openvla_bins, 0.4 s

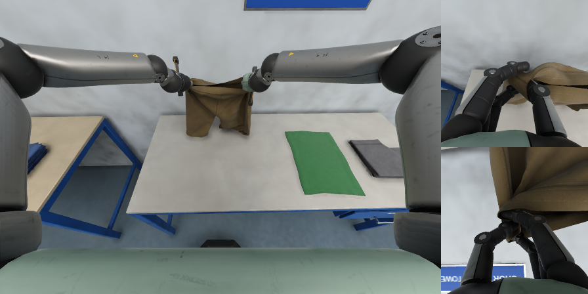R 142 -318 733, 1 -37 93, -100 -1 1, 0, tips 0 -2 141, 23 -12 140, 0 12 150, -23 -12 140. L -174 -316 733, 0 -37 93, 100 0 0, 0, tips 0 -2 142, 23 14 139, 0 -13 151, -23 14 139. Base. Head 0 52. Camera 1579, 0 -61 -79

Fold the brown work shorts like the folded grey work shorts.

128 160 124 123 128 128 0 128 128 128 128 128 128 128 128 128 128 128 128 128 160 124 123 128 128 0 128 128 128 128 128 128 128 128 128 128 128 128 128 128 128 128 128
